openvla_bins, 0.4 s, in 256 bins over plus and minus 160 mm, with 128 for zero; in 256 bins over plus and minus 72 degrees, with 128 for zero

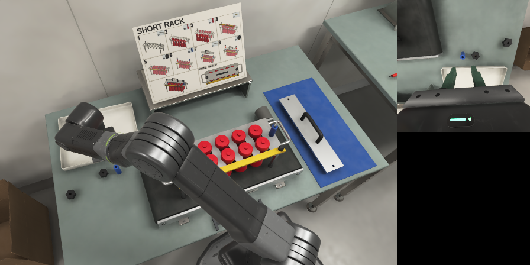R -320 73 1000, -1 50 87, -94 30 -19, 36. Base. Camera 1082, 1 -50 -87

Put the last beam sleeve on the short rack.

127 156 180 128 128 128 83 128 128 128
